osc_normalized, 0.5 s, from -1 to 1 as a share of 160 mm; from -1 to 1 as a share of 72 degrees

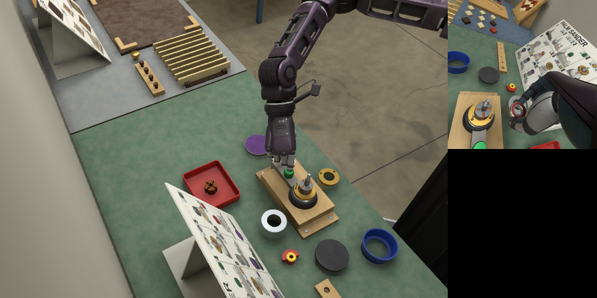R 485 -224 173, -16 11 -98, 57 82 0, 13, tips 13 21 104, 13 57 105, 5 37 54, -8 35 48, -18 35 44. Base. Camera 871 156 861, -31 -55 -78, -87 49 0

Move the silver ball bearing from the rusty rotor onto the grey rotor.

[-0.175, 0.143, -0.105, 0.001, -0.002, 0.098, 1.00, 0.000, 0.000, 0.000, 0.000, 0.000, 0.000, 0.000, 0.000, 0.000, 0.000, 0.000, 0.000, 0.000, 0.000, 0.000, 0.000, 0.000, 0.000]
